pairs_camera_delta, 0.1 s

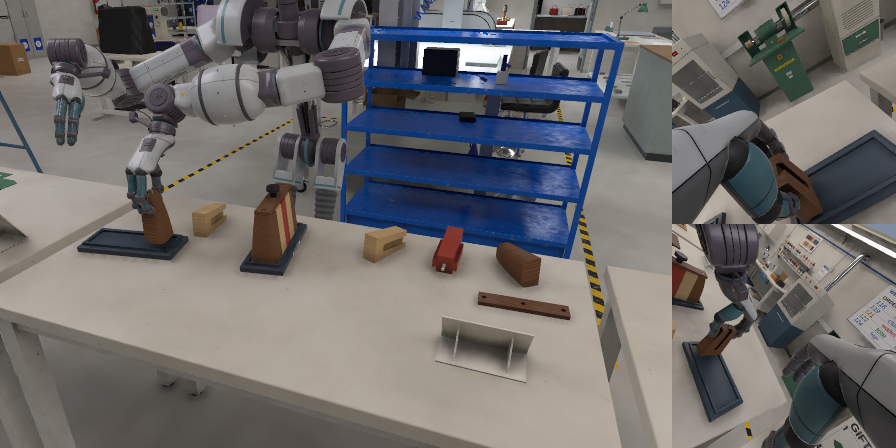R -700 -229 1265, -11 98 17, 38 20 -90, 94, tips 21 0 153, 30 115 155, 6 115 154. L -469 -56 1214, -1 90 45, 16 -44 88, 46, tips 21 -23 153, 29 -89 154, 5 -89 154. Base. Camera 627, 1 -90 -44

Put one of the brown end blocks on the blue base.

R: position x=-35 y=+1 z=-1 rotation rx=+6.0 ry=+11.1 rz=+1.4 grip=-1 thumb thumb_x=+0 thumb_y=+0 thumb_z=+0 index index_x=+0 index_y=+0 index_z=+0 middle middle_x=+0 middle_y=-1 middle_z=+0 | L: position x=+2 y=+4 z=+3 rotation rx=+0.0 ry=-0.1 rz=-0.1 grip=-15 thumb thumb_x=+3 thumb_y=-39 thumb_z=-11 index index_x=+0 index_y=+26 index_z=-8 middle middle_x=+1 middle_y=+14 middle_z=-4 | base forward=+0 left=+0 turn_left=+0.0
